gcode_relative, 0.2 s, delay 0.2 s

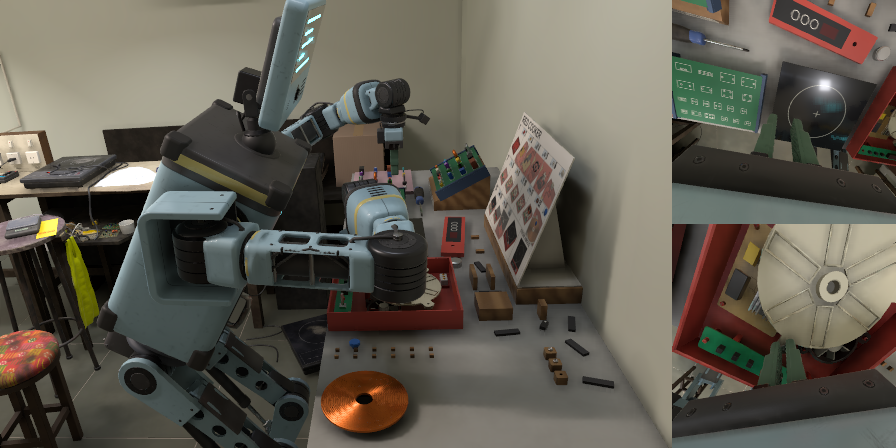R 335 3 52, 1 0 -100, 73 -69 0, 8. L 409 383 195, -1 0 -100, -1 -100 0, 21. Base. Camera 400 -1095 673, -10 91 -39, 99 8 -7

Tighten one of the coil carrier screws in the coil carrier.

T1 G91 G1 X0.1 Y0.0 Z0.0 A0.2 B0.5 C-23.5 S0.0
